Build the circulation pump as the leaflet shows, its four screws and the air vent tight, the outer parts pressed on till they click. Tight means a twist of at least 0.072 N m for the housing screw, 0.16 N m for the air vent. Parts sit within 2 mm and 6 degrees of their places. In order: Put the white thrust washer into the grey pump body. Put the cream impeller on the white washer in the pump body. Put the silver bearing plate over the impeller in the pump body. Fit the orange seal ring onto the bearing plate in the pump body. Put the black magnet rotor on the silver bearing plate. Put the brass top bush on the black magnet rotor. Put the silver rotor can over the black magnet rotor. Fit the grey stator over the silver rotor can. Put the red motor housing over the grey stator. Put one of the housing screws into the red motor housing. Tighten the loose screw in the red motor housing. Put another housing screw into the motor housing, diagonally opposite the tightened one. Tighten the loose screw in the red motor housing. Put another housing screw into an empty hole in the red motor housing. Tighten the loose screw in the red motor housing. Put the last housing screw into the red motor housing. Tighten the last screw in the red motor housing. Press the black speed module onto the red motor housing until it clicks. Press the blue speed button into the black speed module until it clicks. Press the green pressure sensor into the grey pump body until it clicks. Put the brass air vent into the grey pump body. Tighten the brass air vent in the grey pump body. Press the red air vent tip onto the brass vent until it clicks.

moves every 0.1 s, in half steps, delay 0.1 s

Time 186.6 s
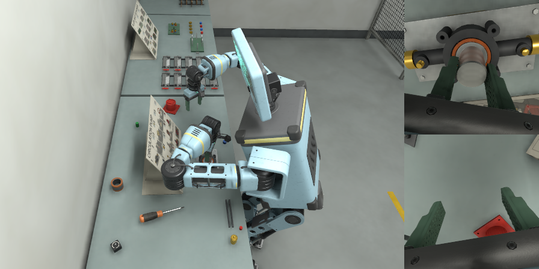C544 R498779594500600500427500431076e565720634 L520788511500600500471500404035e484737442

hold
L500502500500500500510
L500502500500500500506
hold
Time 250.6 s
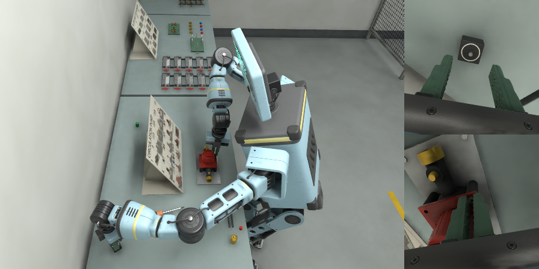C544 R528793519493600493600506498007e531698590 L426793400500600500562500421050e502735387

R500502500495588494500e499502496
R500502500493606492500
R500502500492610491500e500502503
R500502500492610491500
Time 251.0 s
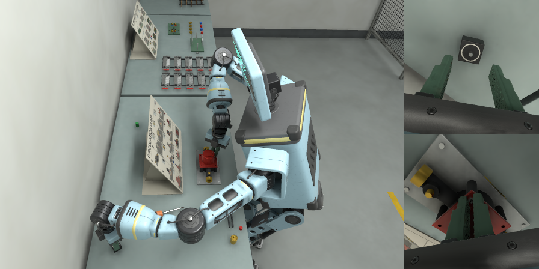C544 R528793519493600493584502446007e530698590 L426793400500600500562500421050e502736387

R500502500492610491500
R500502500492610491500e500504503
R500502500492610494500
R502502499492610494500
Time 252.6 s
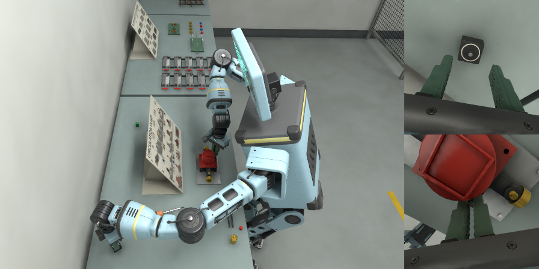C544 R528793520494600493429500570007e530701591 L426793400500600500562500421050e502735387

R499500498493602492500
R499500498496562495500
R499500498497522500510
R500496500492504507505
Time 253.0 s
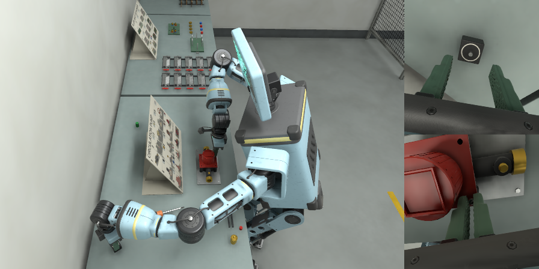C544 R528793520494600493489506599007e530702592 L425793400500600500562500421050e502735387

R500492500488494510500
R501494502495456512500e512490516
R503498503506414513500
R501500502512396514500e503484492
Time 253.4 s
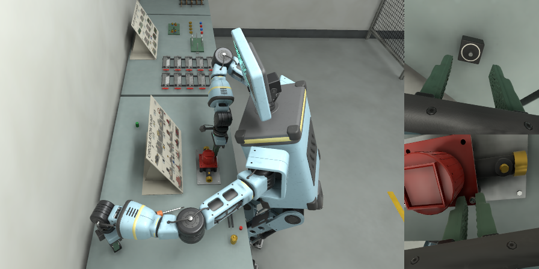C544 R528792520489598486476511597012e532701595 L426793400500600500562500421050e502736387

R497500497512402514500
R497502497508440509500
R500502500503480503500
hold
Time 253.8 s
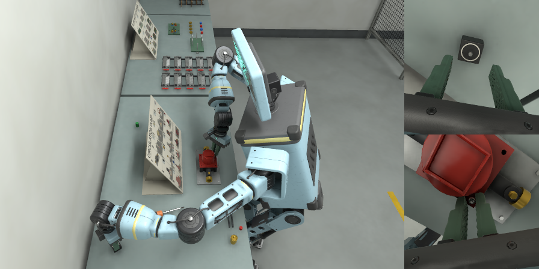C544 R528792519488598487422499562012e532698593 L426793400500600500562500421050e502736387

R500498500500500500500
hold
hold
R500506500508500493500
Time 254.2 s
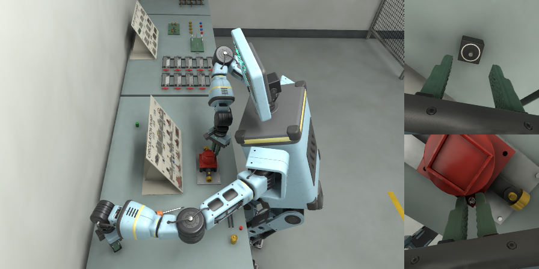C544 R528792519488598487421499561012e532698594 L426793400500600500562500421050e502736387

R502510499511500488488
R502506499508500491500
hold
hold
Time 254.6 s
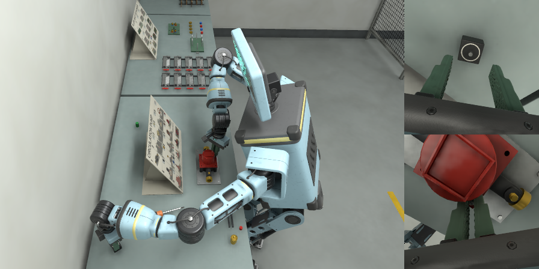C544 R528793519494600492421500561008e531699591 L425793400500600500562500421050e502736387

R500500500500506500500
R500500500499534498500e500496497
R500500500496564495500
R501500502495578494500
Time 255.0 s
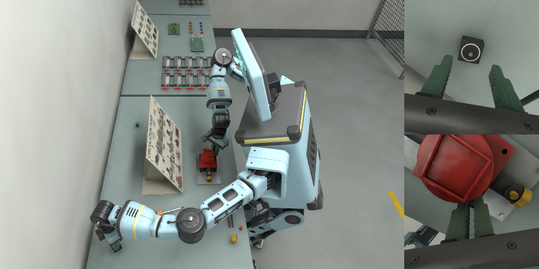C544 R528793519494600493428501569008e531698590 L426793400500600500562500421050e502736387

R500500500495574494500e500500500
R502500499497546497500
R500500500497516500510
R502496499494502505505
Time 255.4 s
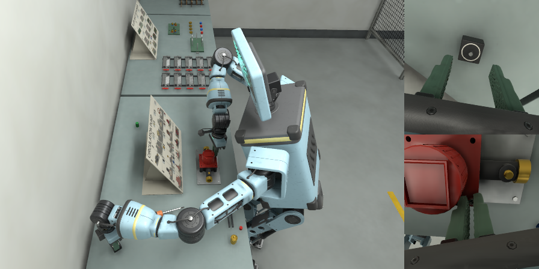C544 R528793520494600493469505595007e531698590 L425792400500600500562500421050e502735387

R502492499489500509500
R500494500491500508500
hold
hold
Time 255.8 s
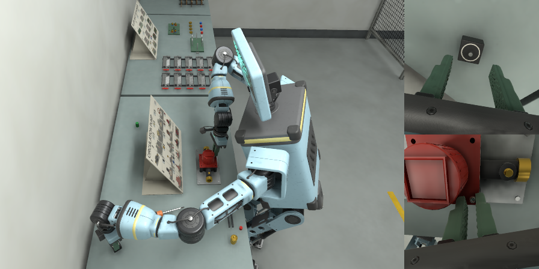C544 R528792519489599487470509595012e532698593 L426793400500600500562500421050e502735387

hold
hold
hold
R500470503
R501444510500498500500
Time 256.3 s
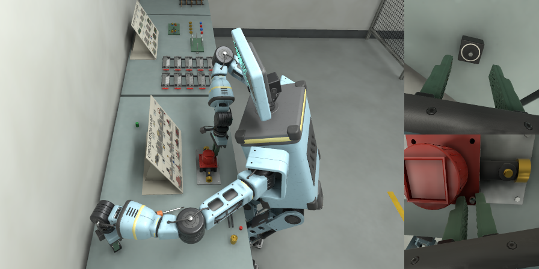C544 R528792519489598487470509595012e532698593 L426793400500600500562500421050e502735387

R506450540502486499500e543468547
R510476573505474496506e553486573
R512498590506464495500e555508582
R511512593507458496500e555518579
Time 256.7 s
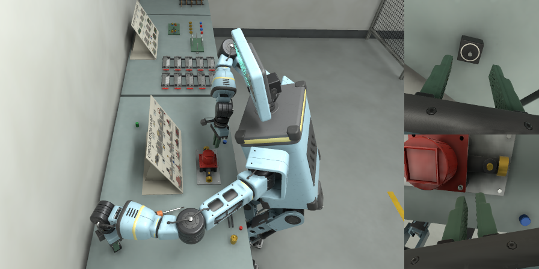C544 R529783528491599487460508591018e541693604 L426793399500600500562500421050e502736387

R511518593507456496500e557518570
R510520594510454497500
R511522593510454497500
R511526593509456498500e561538558
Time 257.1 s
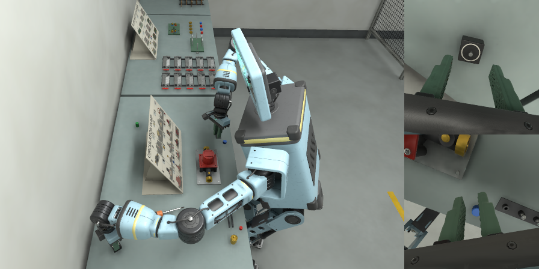C544 R531786549497600491433505574018e554697620 L426793400500600500562500421050e502736387

R510526589510458499500e561544556
R508526580508460501500e560554551
R507526563508468501500e547552539
R504526547506476500500e531544524
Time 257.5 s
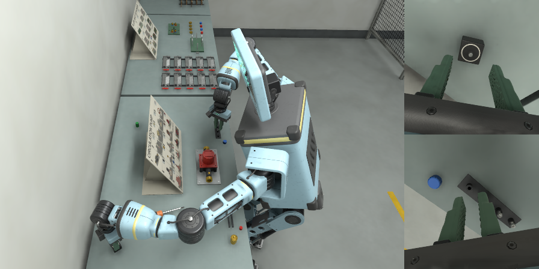C544 R534792568500600497413502549018e568707633 L426793400500600500562500421050e502736387

R501518523503486500500
R500506506
R500500500
hold
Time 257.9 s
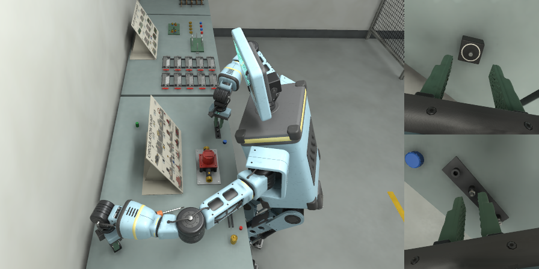C544 R534796575500600500408500539018e572713636 L426793400500600500562500421050e502735387

R500502500
R500514500
R500524500
R499528498
R500524500e494524500
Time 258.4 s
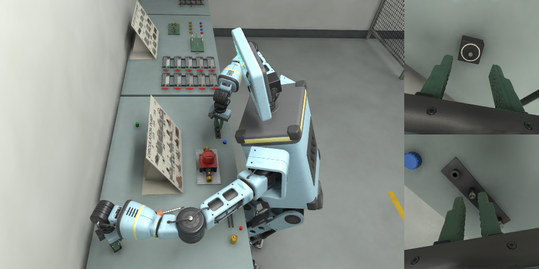C544 R534798575500600500408500539018e571714636 L426793400500600500562500421050e502735387

R500514500e500522503
R500506500e501518502
hold
hold
